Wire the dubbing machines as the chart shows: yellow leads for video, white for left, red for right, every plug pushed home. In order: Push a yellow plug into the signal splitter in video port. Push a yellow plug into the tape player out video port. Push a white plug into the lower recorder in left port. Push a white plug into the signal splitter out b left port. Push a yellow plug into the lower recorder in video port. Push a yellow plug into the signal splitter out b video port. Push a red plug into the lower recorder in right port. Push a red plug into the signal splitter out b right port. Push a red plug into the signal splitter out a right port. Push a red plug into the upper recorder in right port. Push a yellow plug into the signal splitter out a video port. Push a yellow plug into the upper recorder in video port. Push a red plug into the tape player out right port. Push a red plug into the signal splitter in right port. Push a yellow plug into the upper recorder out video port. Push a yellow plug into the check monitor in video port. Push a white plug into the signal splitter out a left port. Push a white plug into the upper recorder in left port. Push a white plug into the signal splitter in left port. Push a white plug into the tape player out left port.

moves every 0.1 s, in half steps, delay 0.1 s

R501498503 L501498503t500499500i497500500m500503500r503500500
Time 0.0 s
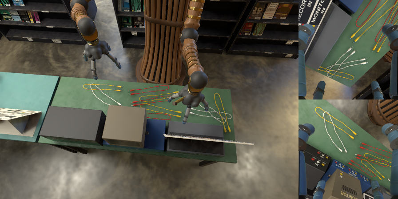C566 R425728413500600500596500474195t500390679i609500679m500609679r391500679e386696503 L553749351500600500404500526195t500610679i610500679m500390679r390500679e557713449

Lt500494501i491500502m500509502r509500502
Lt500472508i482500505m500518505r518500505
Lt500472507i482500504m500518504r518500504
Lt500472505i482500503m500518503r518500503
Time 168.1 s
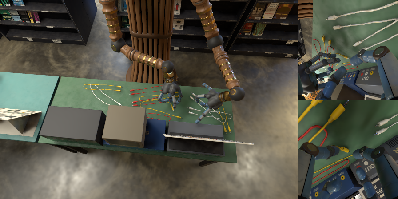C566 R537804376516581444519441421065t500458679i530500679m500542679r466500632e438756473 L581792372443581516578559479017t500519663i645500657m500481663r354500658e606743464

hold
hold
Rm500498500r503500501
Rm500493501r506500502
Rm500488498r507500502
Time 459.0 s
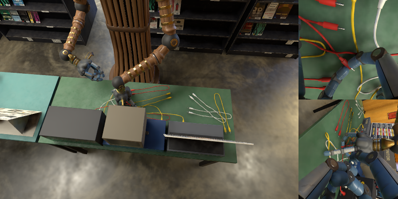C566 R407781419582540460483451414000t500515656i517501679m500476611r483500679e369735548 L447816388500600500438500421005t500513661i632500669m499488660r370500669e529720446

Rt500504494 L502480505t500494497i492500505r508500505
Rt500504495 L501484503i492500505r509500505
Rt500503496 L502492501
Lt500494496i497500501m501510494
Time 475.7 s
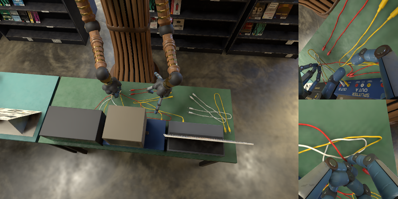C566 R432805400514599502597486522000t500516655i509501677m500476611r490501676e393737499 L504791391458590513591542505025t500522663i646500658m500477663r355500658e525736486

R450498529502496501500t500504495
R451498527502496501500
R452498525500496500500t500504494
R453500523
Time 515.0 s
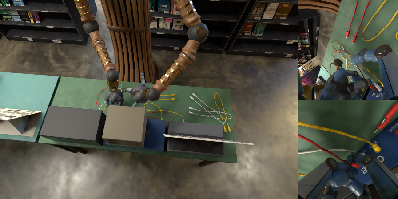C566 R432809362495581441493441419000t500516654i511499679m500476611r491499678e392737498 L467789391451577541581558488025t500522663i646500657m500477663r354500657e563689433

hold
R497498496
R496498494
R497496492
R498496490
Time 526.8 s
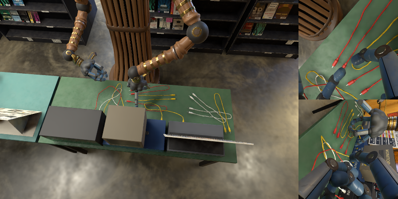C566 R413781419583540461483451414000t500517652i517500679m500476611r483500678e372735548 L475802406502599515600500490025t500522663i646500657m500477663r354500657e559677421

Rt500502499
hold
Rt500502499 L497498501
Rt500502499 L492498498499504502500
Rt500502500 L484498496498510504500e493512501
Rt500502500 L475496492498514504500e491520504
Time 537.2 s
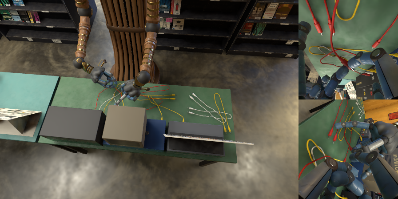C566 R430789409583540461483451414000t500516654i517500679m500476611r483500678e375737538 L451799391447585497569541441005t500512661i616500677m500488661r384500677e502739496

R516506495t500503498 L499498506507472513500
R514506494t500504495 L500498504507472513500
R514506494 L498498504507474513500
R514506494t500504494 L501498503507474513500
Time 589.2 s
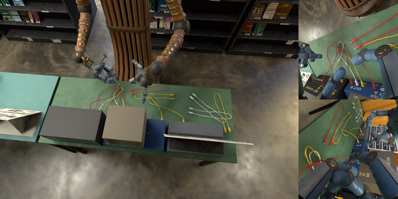C566 R431781414583540461483451414000t500515656i517500679m500476611r482500679e375736545 L474774404455587520586537535025t500522663i645500658m500478663r354500657e550727484

Rt500504494 B500513500
Rt500504495 B500527501
Rt500503496 B501540501
L513502500 B501548502
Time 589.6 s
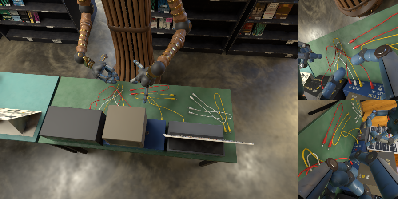C566 R435781414583539461483451414000t500517653i517500679m500476611r482500679e380736544 L479774404455587520586536535025t500522663i645500658m500478663r354500657e556727483

B500551502
B500549502
Rt500502499 B501542501
B501532501
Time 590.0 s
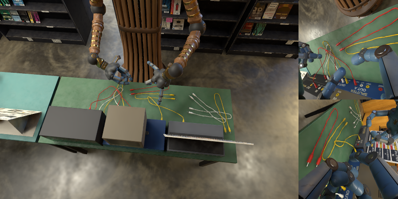C566 R460781411583540461484451414000t500517652i517500679m500476611r482500679e402736542 L504774401454587520586537535025t500522663i645500658m500478663r354500657e578727482

Rt500502499 B500519501
Rt500502499
Rt500502500
Rt500502500
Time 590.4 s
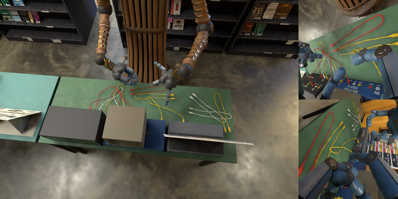C566 R469781410583540461484451414000t500517654i517500679m500475611r482500679e411736540 L513774400454587520586537536025t500522663i645500658m500478663r354500657e587728480

hold
Rt500504495
hold
Rt500504494
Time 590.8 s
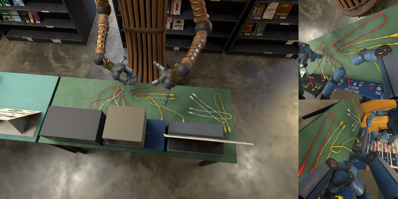C566 R468781410583540461484451414000t500515656i517500679m500476611r482500679e411736540 L512774400454587520586537536025t500522663i645500658m500478663r354500657e587727481

hold
hold
hold
L500498500
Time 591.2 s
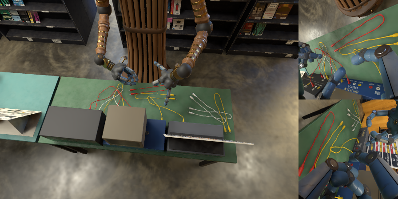C566 R469781410583540461484451414000t500517652i517500679m500476611r482500679e411736540 L512774400454587520586537536025t500522663i645500658m500478663r354500657e587727481

Rt500502498 L501500494498496499500
Rt500502499 L502500483497490496500e483506498
L501500471496486496500e472512497
Rt500502500 L504502462493482492500e468514497
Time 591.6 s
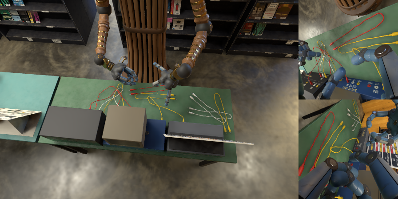C566 R469781410583540461484451414000t500517652i517500679m500476611r482500679e411736540 L512774398455587518585536538025t500522663i645500658m500478663r354500657e585728481

Rt500502500 L509504455492476489500e460516500
Rt500502500 L513504451494472490500e453518501
Rt500503498 L518506451495466488500e446520504
Rt500504495 L526512453494462486500e440520508
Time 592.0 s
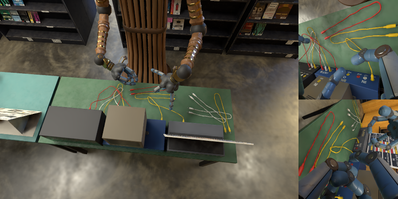C566 R469781410583540461484451414000t500515656i517500679m500476611r482500679e411736540 L515775388458590507579533551025t500522663i645500658m500478663r354500657e577731480

L532516458496460487500e436520513
Rt500504494 L537520467498458486500e432518515
L543526477499454484500e430518519
L547534490502454483500e430516523
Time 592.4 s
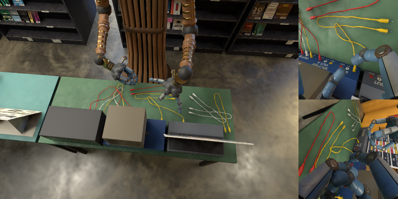C566 R469781410583540461484451414000t500517653i517500679m500476611r482500679e411736540 L522779378467594494564527572025t500522663i645500658m500478663r354500657e564735482

L551538505506454483500e430514523
Rt500502498 L552542517509456482500
Rt500502499 L550544530509460482500
L548542538511462483500
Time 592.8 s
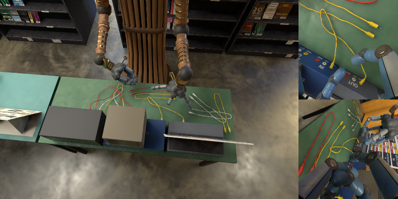C566 R469781410583540461484451414000t500517652i517500679m500476611r482500679e411736540 L533788377480597490538517591025t500522663i645500658m500478663r354500657e549739487

Rt500502499 L542542546513466484500
Rt500502499 L538538548513470484500e457502523
Rt500502500 L531532545512474486500
Rt500502500 L526528542511480487500
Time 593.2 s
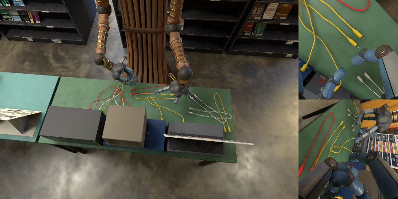C566 R469781410583540461484451414000t500517654i517500679m500475611r482500679e411736540 L543797386492600494515507599025t500522663i645500658m500478663r354500657e537739493

Rt500502498 L521520535507486490500
Rt500504495 L512512521505492494500
Rt500504494 L505504512
Rt500504495 L503500504
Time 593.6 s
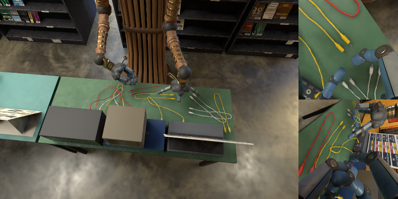C566 R469781410583540461484451414000t500516655i517500679m500476611r482500679e411736540 L548802394499600500503500600025t500522663i645500658m500478663r354500657e532739497

Rt500503496
hold
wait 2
Rt500502499
L501498503
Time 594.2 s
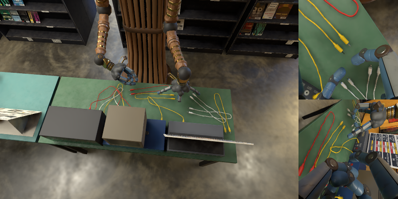C566 R469781410583540461484451414000t500517653i517500679m500476611r482500679e411736540 L548802394500600500503500600025t500522663i645500658m500478663r354500657e532739497

Rt500502499
Rt500502499
Rt500502500
Rt500502500
L500502500
Rt500504495 L493512496498502499500
L485522495498504499500
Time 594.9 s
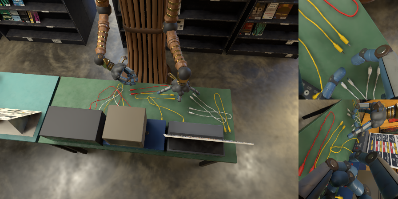C566 R469781410583540461484451414000t500515656i517500679m500476611r482500679e411736540 L548802394500600500503500600025t500522663i645500658m500478663r354500657e532739496

Rt500504494 L477530493500506500500
L476534490500508500500
L474536489500508500500
L476534490498508499500
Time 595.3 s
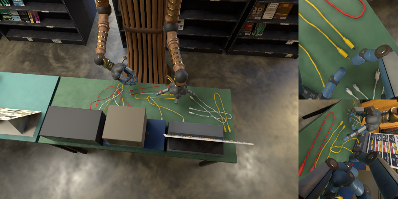C566 R469781410583540461484451414000t500517652i517500679m500476611r482500679e411736540 L544809392500600501508499600025t500522663i645500658m500478663r354500657e534739495

L488530496
Rt500502499 L496524500499502502500
L498516495
Rt500502499 L500508491
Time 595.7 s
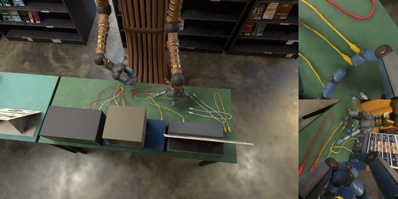C566 R469781410583540461484451414000t500517652i517500679m500476611r482500679e411736540 L541816390501600500512500599025t500522663i645500658m500478663r354500657e536739494

Rt500502499 L499504488
Rt500502500 L497504487
Rt500502500 L498502486
Rt500503498 L499506488
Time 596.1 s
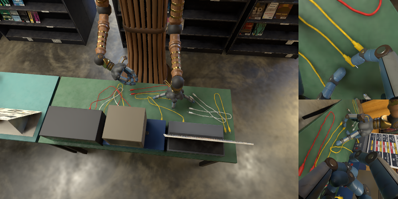C566 R469781410583540461484451414000t500516655i517500679m500476611r482500679e411736540 L540817387500600500512499599025t500522662i645500658m500478663r354500657e540739491

Rt500504495 L499508493t500501501
L499510497
Rt500504495
Rt500503496
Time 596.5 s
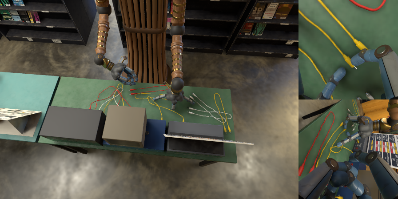C566 R469781410583540461484451414000t500516654i517500679m500476611r482500679e411736540 L540818385501600501512499599023t500521661i645500658m500478663r354500657e545739488

Lt500503503
Lt500504503
Lt500499502m500503500
Rt500502498 Lt500497501m500509500
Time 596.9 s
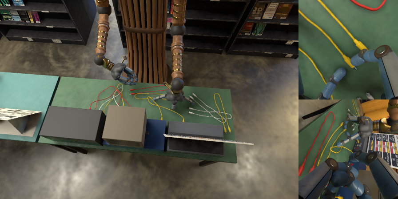C566 R469781410583540461484451414000t500517652i517500679m500476611r482500679e411736540 L540818385500600502512498599023t500521662i645500658m500478663r354500657e545739488

Rt500502499 Lt500496501m500505500
Lt500502501m500505499
Rt500502500 Lt500501501
Lt500499500i497500502m500506496r502500502
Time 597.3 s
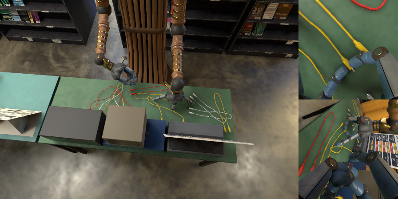C566 R469781410583540461484451414000t500517653i517500679m500476611r482500679e411736540 L540818385500600501512499599012t500515661i645500658m500484663r354500657e545739488

Rt500502500 Lt500496499i492500506m500509494r505500505
Rt500502498 Lt500495498i492500506m500510493r508500506
Rt500504495 Lt500496497i492500506r508500506
Lt500495497i492500506r508500506
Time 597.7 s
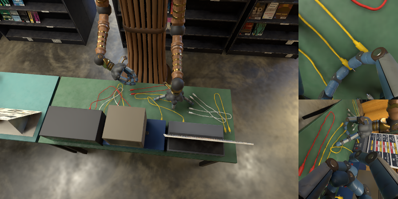C566 R469781410583540461484451414000t500515656i517500679m500476611r482500679e411736540 L540819385500600501512499599005t500513660i639500663m499488660r359500661e544739488

Rt500504495 Li492500505r508500505
Rt500503496 Li492500505r508500505
Li492500505m502509495r508500505
Li492500505r508500505
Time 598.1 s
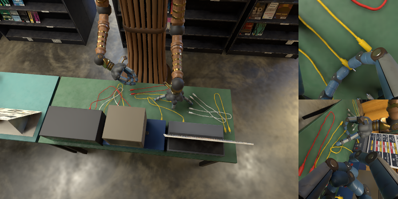C566 R469781410583540461484451414000t500517652i517500679m500476611r482500679e411736540 L540819385500600500512500599005t500513661i636500665m499488660r364500665e544739489

hold
Rt500502499
Lt500494496i492500505r508500505
Rt500502499 L500502504
Rt500502499 L500496504
Rt500502500 L500488504
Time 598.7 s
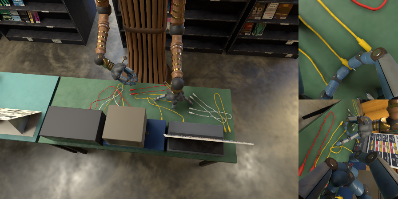C566 R469781410583540461484451414000t500517653i517500679m500476611r482500679e411736540 L540818385500600500512500599005t500513661i634500666m499489661r366500666e543739489

Rt500502500 L499482506t500493495i492500505m502509494r507500504
Rt500503498 L502480505i493500504r506500504
Rt500504495 L502480505i494500504r506500503
L503482504i494500503r505500503
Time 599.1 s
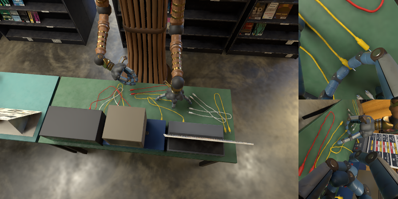C566 R469781410583540461484451414000t500515656i517500679m500476611r482500679e411736540 L540815386500600500512500599005t500513661i625500672m499489662r374500671e542739490

Rt500504495 L501490503i494500503r505500503
Rt500503496 Li494500503r504500503
Lt500494495r505500503
hold
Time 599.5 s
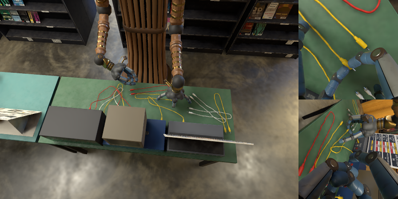C566 R469781410583540461484451414000t500517653i517500679m500476611r482500679e411736540 L540813386500600500512500599005t500513661i618500675m499488662r380500675e542739490

L499498502t500495496m501510493r503500501
R504502500t500502498 L489486504495506502500
R511504496t500502499 L476472504491512504500
R515506496 L463464506487518507500
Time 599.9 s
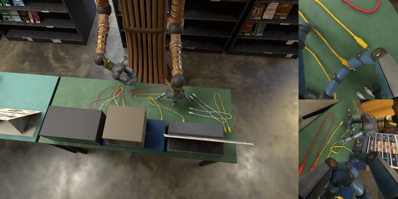C566 R469781410583540461484451414000t500517652i517500679m500476611r482500679e411736540 L539812386500600499514501599005t500513661i616500677m499489662r384500677e540739491

R515508496t500502500 L459458506485522508500
R518508496 L459462506482524509500
R521508495t500502500 L461470507482524509500
R522508491t500502498 L467480508482524509500
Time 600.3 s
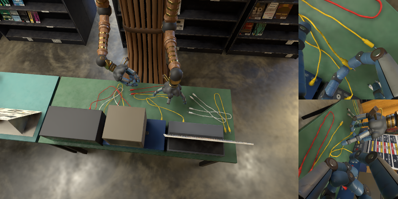C566 R473783409583540461484451414000t500516655i517500679m500476611r482500679e411737538 L531803386492599488529514595004t500513661i616500677m499489662r384500677e529739499

R524510492t500504495 L472486506482524509500
R524510492 L475492505482524509500
R524512492t500504495 L475494505484524510500
R524512492 L474494507484524510500
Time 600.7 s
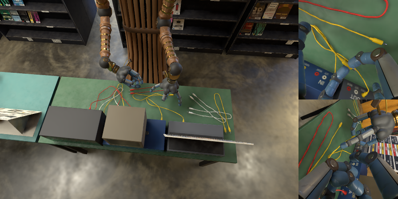C566 R478785406583540461484451414000t500516654i517500679m500476611r482500679e412737536 L524800387482596477544529585004t500513661i616500677m499489662r384500677e520738506

R524510492 L476494504482524509500
R524510492 L479496503482524509500
R524510492 L478496504484524510500
R524510492t500502498 L479496505484524510500
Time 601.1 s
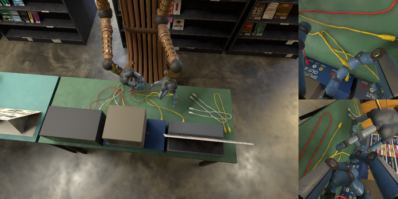C566 R483788404583540461484451414000t500517652i517500679m500476611r482500679e413738533 L518799387471591470557542571004t500513661i616500677m499489662r384500677e516737511

R524510492500502500500t500502499 L481498506482524509500
R523510494 L481498506481524511500e492496507
R521508493t500502499 L482496504483524512500
R519508494t500502500 L486498502484524510500
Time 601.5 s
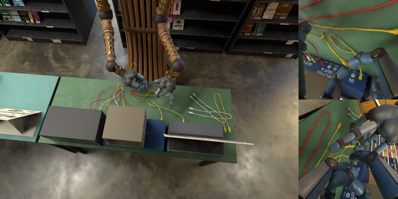C566 R488790402583540461483451414000t500517654i517500679m500476611r482500679e414738530 L512798388458584465565555552004t500513661i616500677m499489662r384500677e515736513

R518508496 L486498502484524510500
R518508496 L489498504484524510500
R516508495t500504495 L491498504482524509500
R512506495 L492498503484522510500
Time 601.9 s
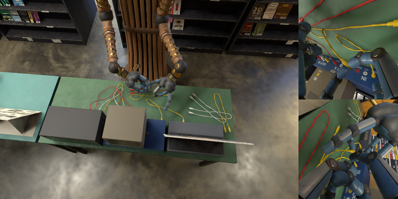C566 R493793400583540461483451414000t500515656i517500679m500476611r482500679e415739527 L509798388446576464569565532004t500513661i616500677m499489662r384500677e517737513

R511504496t500504494 L494500504487520509500
R510504498 L497500501487516507500
R509502500 L497500501490514506500
R504500500 L499498502496508504500
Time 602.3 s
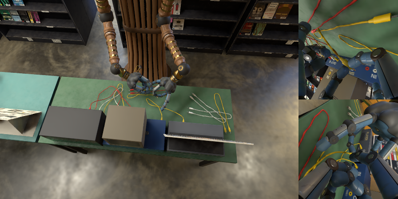C566 R495794399583540461483451414000t500517652i517500679m500476611r482500679e416739525 L507797388436568465569572514004t500513661i616500677m499489662r384500677e520737512

R502500501 L501498503
Rt500502499
hold
Rt500502499
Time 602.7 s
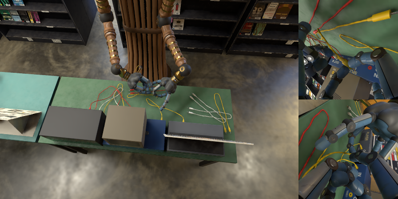C566 R496794399583540461483451414000t500517652i517500679m500476611r482500679e416739525 L507797388433566466568573510004t500513661i616500677m499489662r384500677e521738511

Rt500502499
Rt500502500
R502498501t500502500
Rt500502498
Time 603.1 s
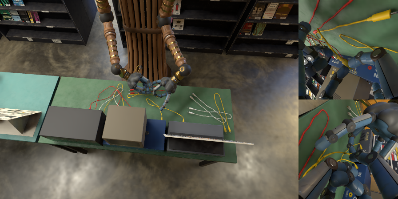C566 R496794399583540461483451414000t500516655i517500679m500476611r482500679e416739525 L507797388433566466568573510004t500513661i616500677m499489662r384500677e521738511

Rt500504495
Rt500504494
Rt500504495
R504500500t500503496
R515504496
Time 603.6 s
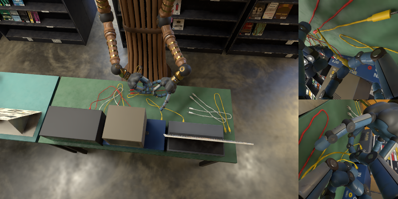C566 R496794399583540461483451414000t500517652i517500679m500476611r482500679e416739525 L507797388433566466568573510004t500513661i616500677m499489662r384500677e521738511

R524506492
R530508490
R530510490t500502499
R525508490
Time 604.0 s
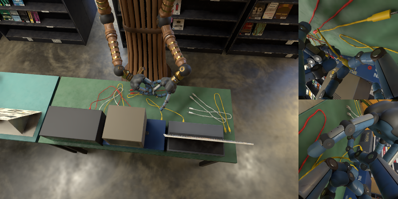C566 R502796397583540461483451414000t500517652i517500679m500476611r482500679e417739522 L507797388433566466568573510004t500513661i616500677m499489662r384500677e521738511

R515506492t500502499
R506502496t500502499
Rt500502500
Rt500502500
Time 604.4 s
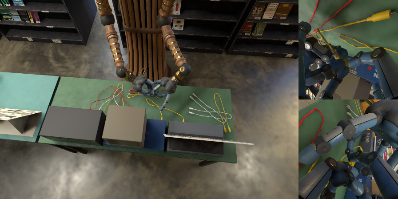C566 R505798395583540461483451414000t500516654i517500679m500475611r482500679e418740518 L507797388433566466568573510004t500513661i616500677m499489662r384500677e521738511

Rt500503498
Rt500504495i491500498r509500498
hold
Rt500504495i490500497r509500497
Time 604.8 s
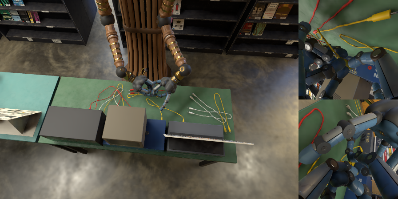C566 R505797395583540461483451414000t500516654i513500679m500476611r486500679e418740518 L507797388433566466568573510004t500513661i616500677m499489662r384500677e521738511

Rt500503496i491500496r509500496
Ri488499494r511500495
Ri486499493
Ri485499491r513500494
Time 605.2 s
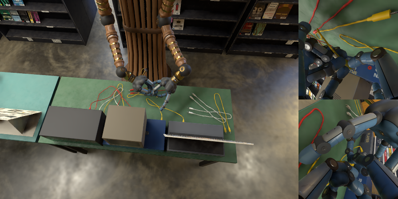C566 R505797395583540461483451414000t500517652i510500679m500476611r489500679e418740519 L507797388433566466568573510004t500513662i616500677m499489662r384500677e521738511

Rt500502498i484499490r514500492
Rt500502499r516500490
hold
hold
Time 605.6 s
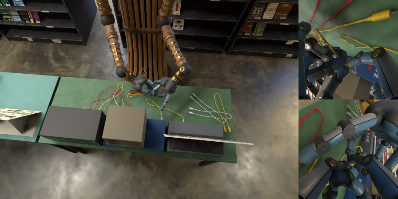C566 R505797395583540461483451414000t500517653i510500679m500476611r489500679e418740519 L507797388433566466568573510004t500513662i616500677m499489662r384500677e521738511

Lt500496497m500507495
L500498500t500499499m500502498
L501498498t500501500m500499500
L504498497t500501500
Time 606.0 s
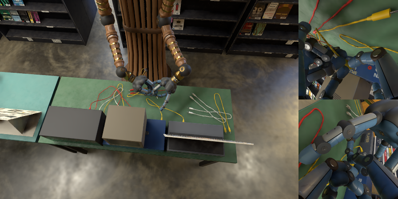C566 R505797395583540461483451414000t500516654i510500678m500476611r489500679e418740518 L507797388433566466568573510005t500514662i616500677m499489662r384500677e521738511

L508496497t500502500m500498500
L513492500t500503500m500497500
L522482504t500506500i505500497m500493500r494500498
L530474508t500506501i517500491m500491501r485500492
